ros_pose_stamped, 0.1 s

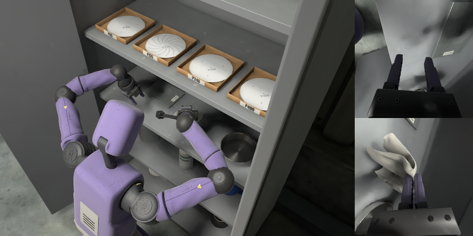R 475 -15 167, 69 47 -56, 41 39 83, 3. L 463 246 82, 31 -17 -94, 94 -6 32, 37. Camera -225 -531 1110, 51 42 -75, 63 -78 0
right_pose: {position: {x: 0.4751, y: -0.0151, z: 0.1666}, orientation: {x: 0.377, y: 0.798, z: 0.405, w: 0.238}}
right_gripper: {position: 0.0027}
left_pose: {position: {x: 0.4634, y: 0.2460, z: 0.0822}, orientation: {x: 0.726, y: 0.664, z: 0.058, w: 0.170}}
left_gripper: {position: 0.0366}

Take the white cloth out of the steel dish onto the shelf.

right_pose: {position: {x: 0.4727, y: -0.0106, z: 0.1643}, orientation: {x: 0.340, y: 0.824, z: 0.400, w: 0.215}}
right_gripper: {position: 0.0007}
left_pose: {position: {x: 0.4634, y: 0.2538, z: 0.0821}, orientation: {x: 0.715, y: 0.675, z: 0.050, w: 0.177}}
